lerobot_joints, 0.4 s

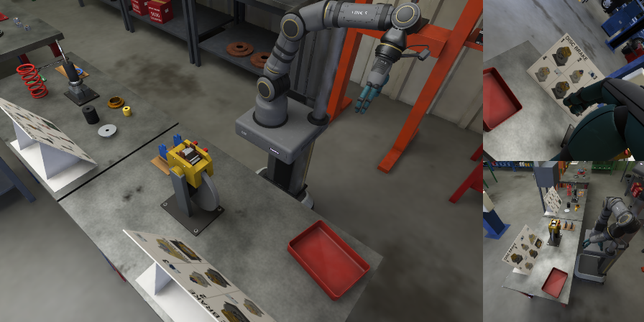R joints -84 8 10 72 -39 101 87, 144 382 466, 0 0 -100, 100 0 0, 81, tips 13 -10 103, 18 89 104, 3 89 105. Torso joints 530. Base. Camera 904 569 987, -51 -44 -74, -65 76 0
{"j1.pos": -84.2, "j2.pos": 7.9, "j3.pos": 10.5, "j4.pos": 72.0, "j5.pos": -39.1, "j6.pos": 100.8, "j7.pos": 87.1, "grip.pos": 100, "thumb_x.pos": 12.6, "thumb_y.pos": -10.2, "thumb_z.pos": 103.3, "index_x.pos": 17.8, "index_y.pos": 89.0, "index_z.pos": 104.3, "middle_x.pos": 3.4, "middle_y.pos": 89.4, "middle_z.pos": 105.3, "t1.pos": 530.0, "forward.pos": 0.0, "left.pos": 0.0, "turn_left.pos": 0.0}

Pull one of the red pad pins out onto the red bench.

{"j1.pos": -84.2, "j2.pos": 7.9, "j3.pos": 10.5, "j4.pos": 72.0, "j5.pos": -39.1, "j6.pos": 100.8, "j7.pos": 87.1, "grip.pos": 92, "thumb_x.pos": 12.6, "thumb_y.pos": -10.2, "thumb_z.pos": 103.3, "index_x.pos": 14.8, "index_y.pos": 89.0, "index_z.pos": 104.3, "middle_x.pos": 3.9, "middle_y.pos": 57.7, "middle_z.pos": 95.7, "t1.pos": 530.0, "forward.pos": 0.0, "left.pos": 0.1, "turn_left.pos": 0.0}
